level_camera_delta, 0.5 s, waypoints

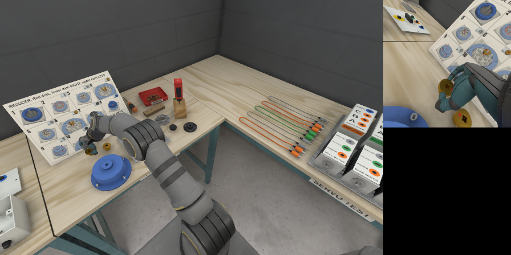R -466 629 460, -11 97 -22, -89 0 45, 20, tips 13 17 91, 14 61 92, 5 37 53. Base. Camera 670, 0 71 70, 100 0 0

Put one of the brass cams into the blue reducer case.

R587424543499519500485t501511497i501489496m500500500 B500500500
